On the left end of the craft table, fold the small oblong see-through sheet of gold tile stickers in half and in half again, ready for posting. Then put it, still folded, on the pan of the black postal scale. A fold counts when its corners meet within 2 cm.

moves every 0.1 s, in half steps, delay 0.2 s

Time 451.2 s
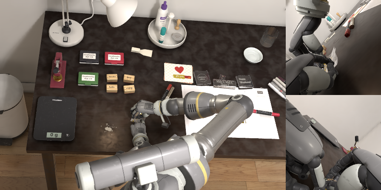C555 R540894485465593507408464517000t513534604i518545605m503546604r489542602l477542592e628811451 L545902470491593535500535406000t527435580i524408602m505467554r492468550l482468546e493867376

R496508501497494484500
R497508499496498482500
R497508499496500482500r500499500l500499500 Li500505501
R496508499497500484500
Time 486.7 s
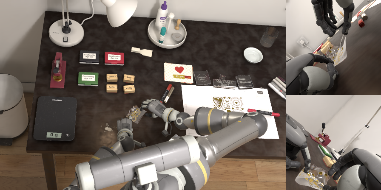C555 R551888487457583535435444551018t513525604i517556605m504556605r489556602l476558592e638813439 L531903475499594535498535407000t527435580i525407602m505467554r492468550l482468546e480863377

R502500499i500499500
hold
R498502501500500500500i500500501m500501500
R501508504i500501500
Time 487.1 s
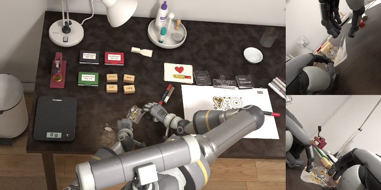C555 R551890486454580538438440551020t513523604i517556605m504555605r489556602l476558592e637812441 L531903475499593535497535407000t527435580i524408602m505467554r492468550l482468546e480863377

R501516508503500501500
R497520510503500503500
R494518508501500502500
R493512511
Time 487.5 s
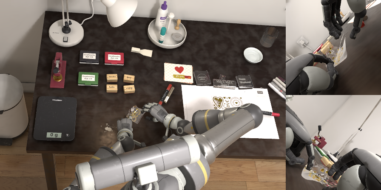C555 R551892487453579539438439550021t513523604i517556605m504556605r489556602l476558592e633811446 L531903475499593535497535407000t527435580i524408602m505467554r492468550l482468546e480863377

R490508514 Li500505502
R488506513
R487502511i500501500
R491500510t500502500i500500501r500498500l500498500
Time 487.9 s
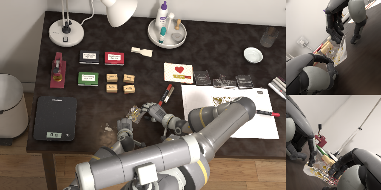C555 R549894489453579539439438550021t513523604i517556605m504556605r489556602l476558592e629811451 L531903475499593536497536407000t527435580i524408602m505467554r492468550l482468546e480863377

R492498507t500507499i500498500m500499500r500495500l500495500 Li500505502
R495498504t500500501i500499500r500501500l501500500
Rt500498500i500499500r500502500
Rl500503500
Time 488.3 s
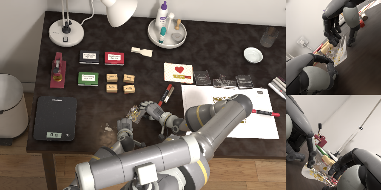C555 R547894491453579539439439550016t513526604i517555605m504556605r489554602l477555592e627811452 L531903475499593536497536407000t527435580i524408602m505467554r492468550l482468546e480863376

hold
Rt500501500i500499500r500499500l500499500
Rr500497500l500498500
R502500499t500506499i500496499m500499500r500494500l500495500
R504500499t500501500i500497500m500498500r500498500l500498500
R504500499t500503500i500496500m500495500r500497500l500497500
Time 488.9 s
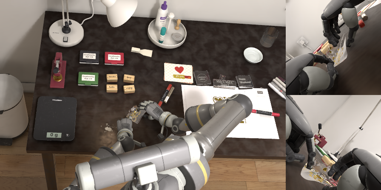C555 R547894491453579539439439550017t513525604i517554605m504555605r489553602l477555592e628811452 L531903475499593536497536407000t527435580i524408602m505467554r492468550l482468546e480863376

Rt500499500i500501500m499500500r500498500l500498500
Rt500505499i500498499m500499500r500496500l500496500
R500502500t500501500i500498500m500498500r500498500l500498500
Rt500503500i500496500m500495500r500498500l500498500e498498505
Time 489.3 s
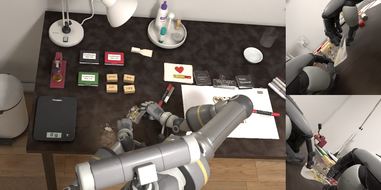C555 R548894490453579539439439550011t513528604i517551605m503553605r489549602l477551592e628811451 L531902475499593536497536407000t527435580i524408602m505467554r492468550l482468546e480863376

R502500499t500502501m500495500
Rt500501500i500499500m500500499r500497500l500497500 Li500504501
Rt500506498i500497499m500499499r500496500l500495500
Rt501510496i500495498m500498499r500496500
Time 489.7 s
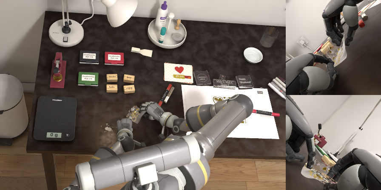C555 R548894490453579539439438550005t513530604i517548605m503548605r489548602l477549592e628811451 L531902475499593536497536407000t527435580i524408602m505467554r492468550l482468546e480863376

R500502500t501509497r500497500
Ri500497499
hold
hold
hold
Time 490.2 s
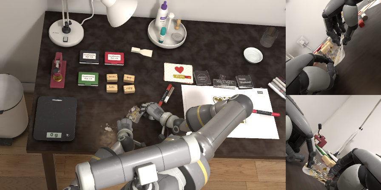C555 R548894490453579539439439550000t513535603i518546604m503548604r489543602l477545592e628811451 L531903475499593536497535407000t527435580i524408602m505467554r492468550l482468546e480863376

hold
hold
Li499504502
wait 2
Li500505502
L498502501
L496498501i500505501
L495494498
R500498500 L494492489
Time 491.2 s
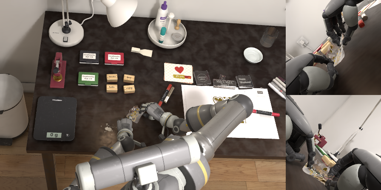C555 R548894490453579539439439550000t513535603i518546604m503547604r489543602l477545592e628811451 L531902475499594535497535406000t527435580i524408602m505467554r492468550l482468546e480863377

R500496500499500498500 L492490484
R498494501496500495500 L486490477i500497499
R496490501492500490500 L478492474i500496499
R494484502486500484500e517488483 L469494473e483506487
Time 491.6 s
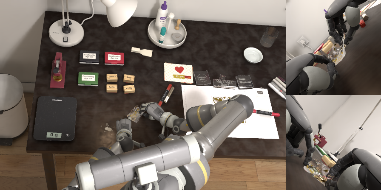C555 R548893490454580538438440551000t513535603i518546604m503547604r489543602l477545592e629811450 L529900472499594535497535406000t527435580i524412603m505467554r492468550l482468546e477863374

R494482502482502479500e516484486 L464494477e461496480
R494482502481502477500e511484490 L464496481499502498500e474496492
R491482503481500477500e503484497 L464500487e467496484
R492484501484498478500e497482503 L470500494e473494490
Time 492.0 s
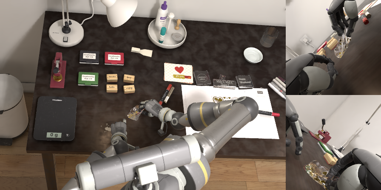C555 R547891490465589530432454557000t513535603i518546604m503547604r489543602l477545592e633808447 L523899467499594535497535406000t527435580i524408602m505467554r492468550l482468546e469863369

R492486501484500480500e491482510 L476500498e488498496
R491488505484500480500e488482513 L484500502e490496495
R491490503483500481500e484486516 L492500501e494496500
R491492503483500481500e483490517 Le496498501
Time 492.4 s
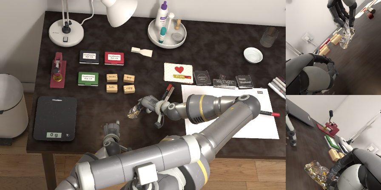C555 R546887491480596518426473561000t513535603i518546604m503547604r489543602l477545592e631804449 L517899466500594534497534406000t527435580i524408602m505467554r492468550l482468546e465863367

R489492504481500477500 L500502500
R487494505480500473500
R487496505477500472500
R486498503477500472500 L500500500
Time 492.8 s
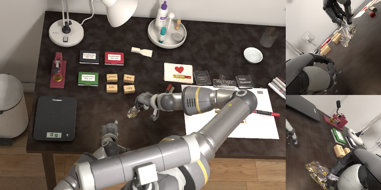C555 R544886491496600504423494563000t513535603i518547604m503547604r489543602l477545592e627804452 L516899466500594534497534406000t527435580i524408602m505467554r492468550l482468546e464862368

R488502502477500472500
R489504504477500472500
R489506506475500473500
R487508507477500472500
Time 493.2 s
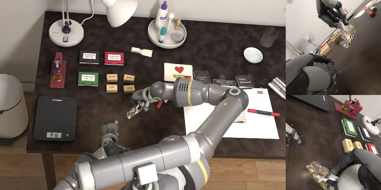C555 R542886491517598487425522562000t513535603i518547604m503547604r489543602l477545592e620811458 L516899466500594534497534406000t527435580i524408602m505467554r492468550l482468546e464862368

R489510506477500472500
R489510506477500472500
R489512506479500471500
R491512505481500475500
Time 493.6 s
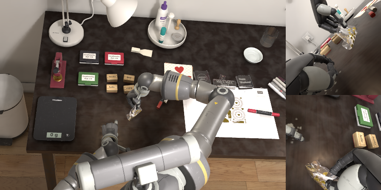C555 R540887492540586468433551554000t513535603i518547604m503547604r489543602l477545592e609819464 L516899466500594534497534406000t527435580i524408602m505467554r492468550l482468546e464862368

R494510502486500484500
R498504501495500493500
hold
R500500500
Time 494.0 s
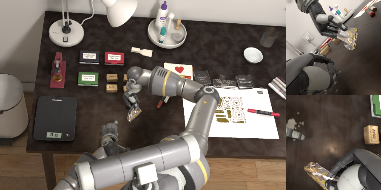C555 R539889492550577459441564548000t513535603i518547604m503547604r489543602l477545592e601823467 L516899466500594534497534406000t527435580i524408602m505467554r492468550l482468546e464862368

hold
R498504501499500498500
R495510504496500495500
R494514506496500495500
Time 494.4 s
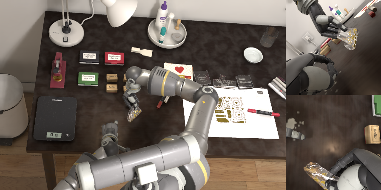C555 R539889492550576459441565548000t513535603i518547604m503547604r489543602l477545592e600824467 L516899466500594534497534406000t527435580i524408602m505467554r492468550l482468546e464862368

R492516507
R493514505501500502500
R495512504505500507500
R497512503508500512500
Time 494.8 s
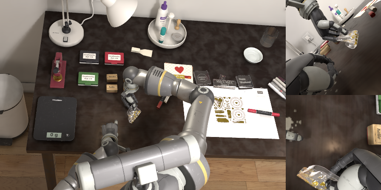C555 R537892494552575458442567547000t513535603i518547604m503547604r489543602l477545592e597826468 L516899466500594534497534406000t527435580i524408602m505467554r492468550l482468546e464862368

R499510503511500513500
R498506501510500509500
hold
R500502500501500502500
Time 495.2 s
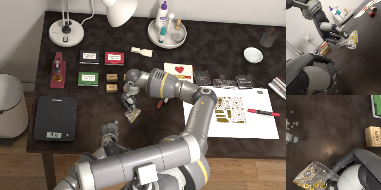C555 R536894494545581463437558552000t513535603i518547604m503548604r489543602l477545592e600825466 L516899466500594534497534406000t527435580i524408602m505467554r492468550l482468546e464862368

hold
hold
hold
R502500499501500502500
R503498497503500503500t500504499
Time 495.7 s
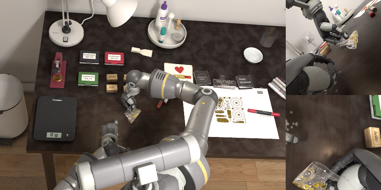C555 R536894494545582464437558552000t513535603i518547604m503548605r489543602l477545592e601825466 L516899466500594534497534406000t527435580i524408602m505467554r492468550l482468546e464862368

R505498496504500505500t500501500i500498500m500499500r500502500l500502500
R503500497505500507500t500497501i500502500m500502500r500505500l500505500
R503502497506500506500t500491502i500506501m500505501r500509500l500508500
R504502499506500506500t500494501i500503500m500502500r500506500l500505500
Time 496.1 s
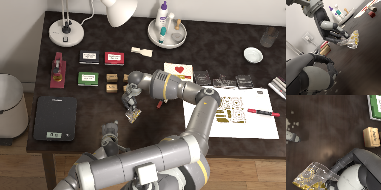C555 R537894494542584466435554553001t513534603i518547605m503548605r489545602l477547592e603824465 L516899466500594534497534406000t527435580i524408602m505467554r492468550l482468546e464862368

R502500499505500507500t500491501i500505500m500504500r500506500l500506500
Rt500497500i500501500m500501500r500502500l500502500
R493498505501500502500t500496500i500504500m500504500r500504500l500505500
R486498509t500499500i500502500m500502500r500502500l500502500
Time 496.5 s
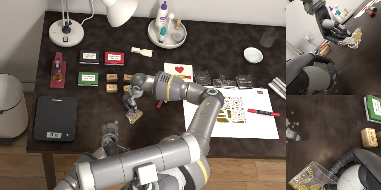C555 R537894494538587469433549555014t513525604i518552605m503553605r489553602l477554592e606823465 L516899466500594534497534406000t527435580i524408602m505467554r492468550l482468546e464862368

R483496512t500496500i500505500m500505500r500505500l500505500
R484494514t500495500i500506500m500505500r500505500l500505500
R485490512503500503500
R490484508506500506500t500497500
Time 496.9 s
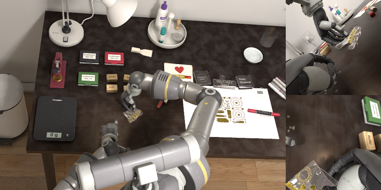C555 R534894496538587469432549555022t513522604i518557605m503557605r489558602l477559592e603824466 L516899466500594534497534406000t527435580i524408602m505467554r492468550l482468546e464862368

R495476504510500511500r500501500
R501472502512500515500
R502482499508500510500
hold
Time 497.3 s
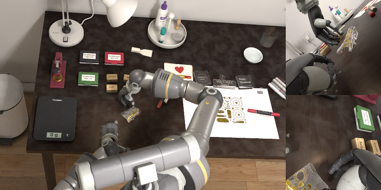C555 R533888498530592476429538559028t513519604i518560605m503559605r489560602l477561592e606822465 L516899466500594534497534406000t527435580i524408602m505467554r492468550l482468546e464862368

hold
R500500500
hold
hold
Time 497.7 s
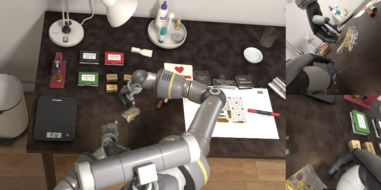C555 R532888497529593476428538559028t513519604i518560605m503559605r489560602l477561592e607821464 L516899466500594534497534406000t527435580i524408602m505467554r492468550l482468546e464862368

R502492506503492503500t500499500i500501500m500501500r500501500l500501500
R503484509505484509500
R503480508506484511500m500501500l500501500
R503482508505482509500
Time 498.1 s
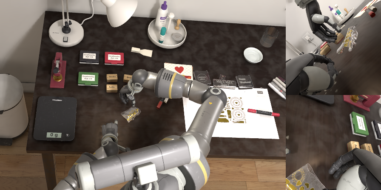C555 R533886499527594481423533554029t513519604i518561605m503560605r489561602l477562592e609820464 L516899466500594534497534406000t527435580i524408602m505467554r492468550l482468546e464862368

R503488508506478511500
R505492507507476514500
R506494506505476515500
R506496506505474515500
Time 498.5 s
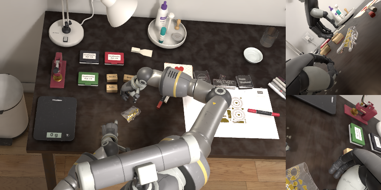C555 R534883501521597490412523542029t513518604i518561605m503560605r489561602l477562592e612817462 L516899466500594534497534406000t527435580i524408602m505467554r492468550l482468546e464862368

R505496509505474515500
R507496508505474515500
R506496506505474515500
R506496506503474516500
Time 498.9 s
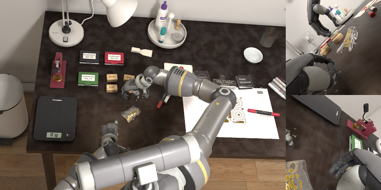C555 R534883502512599496404512526029t513518604i518561605m503560605r489561602l477562592e616815461 L516899466500594534497534406000t527435580i524408602m505467554r492468550l482468546e464862368

R508498510502474516500
R508502512500472517500
R508504512498472518500
R508502512498472520500
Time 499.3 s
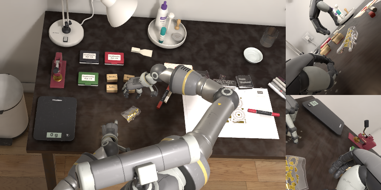C555 R536882504500600499400500506029t513518604i518561605m503560605r489561602l477562592e617815460 L516899466500594534497534406000t527435580i524408602m505467554r492468550l482468546e464862368

R509502514498472520500
R509504514498472520500
R507504514498472520500e480518509
R507504513500472519500
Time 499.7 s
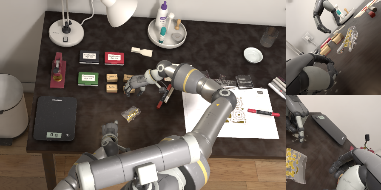C555 R537883508483598495403483482029t513518604i518561605m503560605r489561602l477562592e615818461 L516899466500594534497534406000t527435580i524408602m505467554r492468550l482468546e464862368

R507502513497472516500
R506506511494474513500
R505508513494476513500
R505508513494476513500
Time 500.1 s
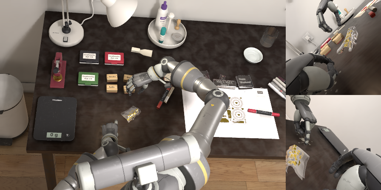C555 R538883510474596489410472466029t513518604i518561605m503560605r489561602l477562592e608824463 L516899466500594534497534406000t527435580i524408602m505467554r492468550l482468546e464862368

R504506511492476513500
R504508511491474512500
R505508513493476511500
R504506511495478510500
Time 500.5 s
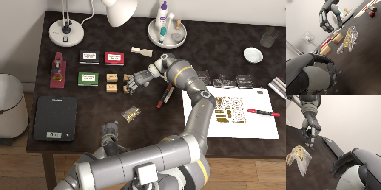C555 R539885512467592478422461452029t513518604i518561605m503560605r489561602l477562592e595831467 L516899466500594534497534406000t527435580i524408602m505467554r492468550l482468546e464862368

R501502504496486508500
R500500500
R503502501499498498500
R502502499
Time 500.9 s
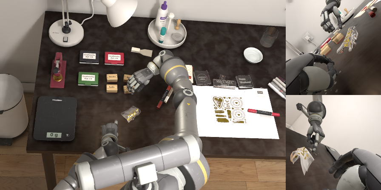C555 R540885513464589472430455445029t513518604i518561605m503560605r489561602l477562592e582833469 L516899466500594534497534406000t527435580i524408602m505467554r492468550l482468546e464862368

Rt500501500m500499500r500498500l500498500
R499498498502510495500t500504500i500496500m500496500r500496500l500496500 L488500502500508500500
R497494492506520492500i500499500m500499500 L472500504503518501500
R499490485509526488500t500501500r500499500l500499500 L466500506503520501500
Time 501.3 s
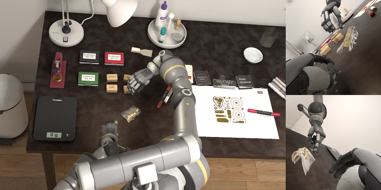C555 R539886513466591475426458447025t513520604i518559605m503558605r489558602l477560592e585833468 L514899466501594534493534406000t527435580i524408602m505467554r492468550l482468546e463862368

R497488484508528487500t500501500i500498500m500499500r500499500l500499500 L468500507502520499500
R497488484508530487500t500503499i500498500m500499500 L471500508501520497500
R495490485508532487500t500501500i500500501 L472500510499522498500
R496490482506530487500t500503500i500498500m500497500r500497500l500497500 L474500509500522500500
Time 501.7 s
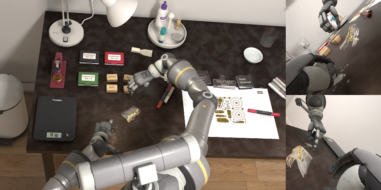C555 R539884510471595486414468460023t513522604i518558605m503558605r489557602l477559592e605827464 L508899468506593535480536409000t527435580i524408602m505467554r492468550l482468546e455855367

R495492480504528488500t500503500i500495500m500495500r500496500l500496500 L474500509502520499500
R495496479502528489500t500499500i500498500m501500500 L476502511502520499500
R495496479500528489500t500504499i500497499m500500499 L476500511502520499500
R495494480500526489500t500499500i500499500m500499500 L480500509502516499500
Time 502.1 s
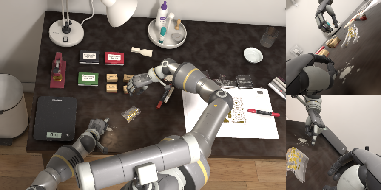C555 R538882506479598495404479482018t513524604i518555605m504555605r489553602l477555592e615819460 L502899470513593535464537414000t527435580i524408602m505467554r492468550l482468546e449845371

R495494480502526489500m499500500
R495496479502526489500t500503499i500498499m500499500 L498500501
R495496479500526489500t501509498i500495499m500498500
R493496479499528490500t500501500i500498500r500498500l500498500
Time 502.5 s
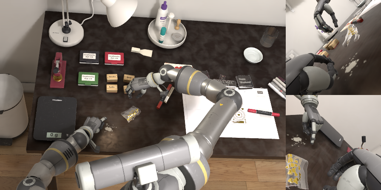C555 R537881502487599500401487500016t513525604i518553605m503555605r489553602l477554592e620812458 L500899471515593534460537416000t527435580i524408602m505467554r492468550l482468546e448839374

R493498479499528490500t500500501i500499501m500496500
R493502479497528491500i500501500m500499500
R493504479497530491500t500497501i500500501
R493504479497530491500t500499500i500501500
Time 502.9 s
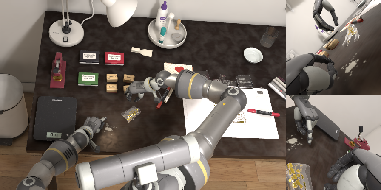C555 R536881497494600500402494521010t513528604i518551605m503551605r489551602l477553592e622809457 L500899471515593534460537416000t527435580i524408602m505467554r492468550l482468546e448839373

R493502479495530491500t500503499i500498499m500499500
R493502481495530491500t500501500i500499499m500499500
R493504479497530491500m500501500
R493504481497530492500t500504499i500498500m500499500
